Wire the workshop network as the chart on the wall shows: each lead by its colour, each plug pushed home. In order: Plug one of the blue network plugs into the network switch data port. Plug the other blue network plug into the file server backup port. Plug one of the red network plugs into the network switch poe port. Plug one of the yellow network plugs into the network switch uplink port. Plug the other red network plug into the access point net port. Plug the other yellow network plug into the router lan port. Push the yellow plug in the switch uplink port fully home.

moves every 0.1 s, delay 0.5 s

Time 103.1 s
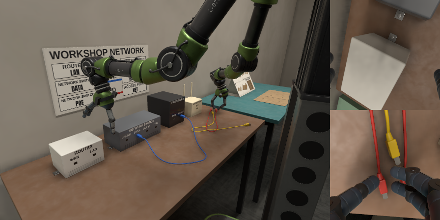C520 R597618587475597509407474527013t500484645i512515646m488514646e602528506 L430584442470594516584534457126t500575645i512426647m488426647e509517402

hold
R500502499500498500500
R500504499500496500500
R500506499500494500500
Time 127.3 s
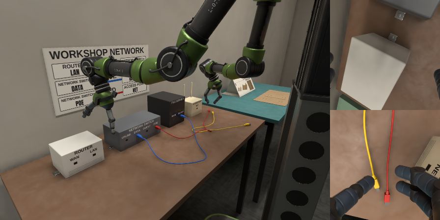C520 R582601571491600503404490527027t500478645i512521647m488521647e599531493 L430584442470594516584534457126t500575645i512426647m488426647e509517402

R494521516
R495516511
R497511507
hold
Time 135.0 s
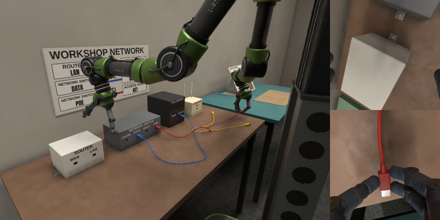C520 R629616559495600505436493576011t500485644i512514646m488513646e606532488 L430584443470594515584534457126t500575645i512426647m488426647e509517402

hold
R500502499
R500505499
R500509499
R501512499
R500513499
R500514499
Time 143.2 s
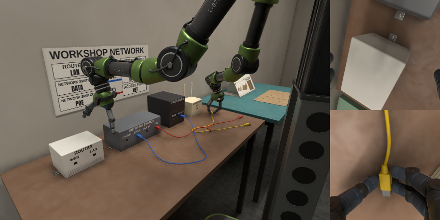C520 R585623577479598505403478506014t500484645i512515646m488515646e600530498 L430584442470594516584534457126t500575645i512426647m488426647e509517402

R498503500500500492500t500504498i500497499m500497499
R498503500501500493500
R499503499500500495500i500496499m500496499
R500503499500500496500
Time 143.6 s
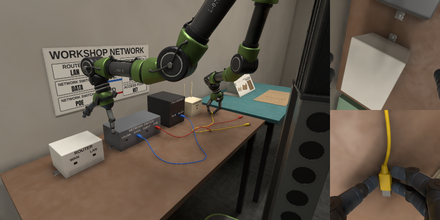C520 R585623577486599505401486507014t500484646i512515647m488515647e598530499 L430584442470594516584534457126t500575645i512426647m488426647e509517402

Rt500502500
R501503499
hold
hold
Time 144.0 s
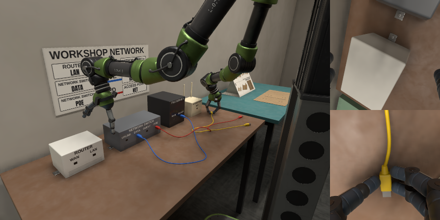C520 R584623577493600505400493506012t500486644i512515646m488515646e596529502 L430584442470594516584534457126t500575645i512426647m488426647e509517402

hold
Rt500504499i500493498m500493498
Rt500505498i500492497m500492497
R501501499
R501500499t500505499
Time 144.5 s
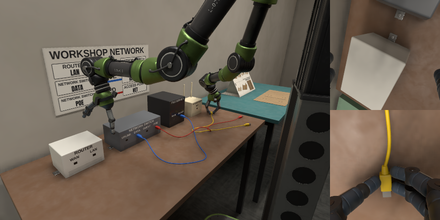C520 R585624577495600505400495506011t500486644i512515646m488514646e596529503 L430584442470594516584534457126t500575645i512426647m488426647e509517402

R501497499i500493498
R501492498
R501485496501500500500
R502477493501499498500
R503469488502498496500
R505463483503497494500
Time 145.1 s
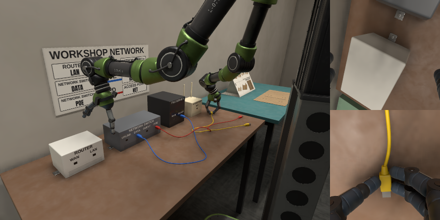C520 R585624577495600505400495506011t500486644i512514646m488514646e596529502 L430584442470594516584534457126t500575645i512426647m488426647e509517402

R507459478503496494500
R508456473503496494500
R507456469503495495500
R506456465503494496500
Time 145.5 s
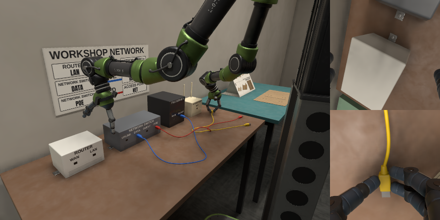C520 R585616575498600506400497505011t500485645i512513646m488513646e597530497 L430584443470594515584534457126t500575645i512426647m488426647e509517402

R504458461503493497500
R503459459502492498500
R499460458502491499500
R496461457502490500500
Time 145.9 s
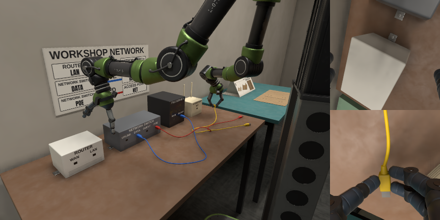C520 R587604568503600509400503501011t500485645i512513646m488513646e602532485 L430584442470594515584534457126t500575645i512426647m488426647e509517402

R491464457503489501500
R487467456503488501500
R483470457504486501500
R479472457504484502500
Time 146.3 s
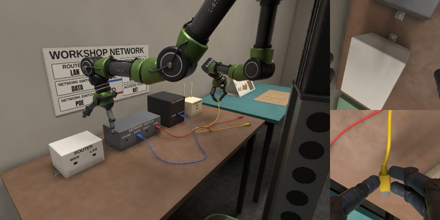C520 R587589554505599513401506491011t500485645i512513646m488513646e608532471 L430584442470594515584534457126t500575645i512426647m488426647e509517402

R476474457505482503500
R474476457506481504500
R472480457506480504500
R471484457505478505500
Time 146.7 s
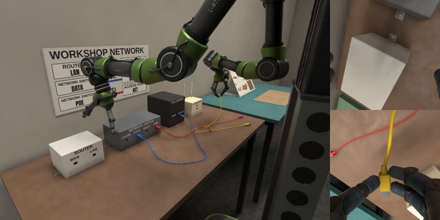C520 R583578540502598518403506478011t500485645i512513646m488513646e618530460 L430584442470594516584534457126t500575645i512426647m488426647e509517402

R468490458504477505500
R467495459502477505500
R464500458501477505500
R463503457501477505500
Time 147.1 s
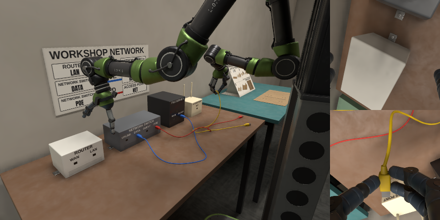C520 R575571528496597524408506461011t500485645i512513646m488513646e632526459 L430584442470594516584534457126t500575645i512426647m488426647e509517402

R462505456500477504500
R463506455500478504500
R463508456499479503500
R464510456498481503500t500507497m500495498
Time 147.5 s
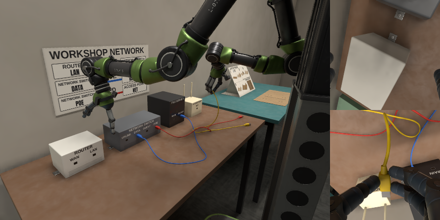C520 R564569515485596525421504439011t500485645i512513646m488513646e641524468 L430584442470594516584534457126t500575645i512426647m488426647e509517402

R465512456498484502500
R466515456497487502500
R467517457497490501500
R467520458496491501500
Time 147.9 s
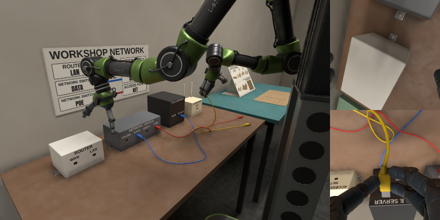C520 R550571500475594521440501420011t500485645i512513646m488513646e640526479 L430584442470594516584534457126t500575645i512426647m488426647e509517402

R468521459496493500500
R468521459496494499500
R468522459496495498500
R467523459496496497500
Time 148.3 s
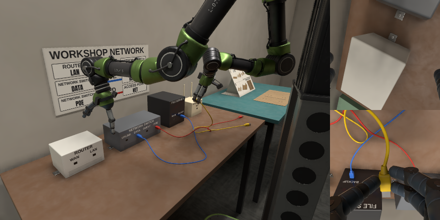C520 R538576486470594515452499412011t500486644i512514646m488514646e631529484 L430584442470594516584534457126t500575645i512426647m488426647e509517402

R466526461496498496500
R466527463496500495500
R468527468496501493500
R472524473497502493500
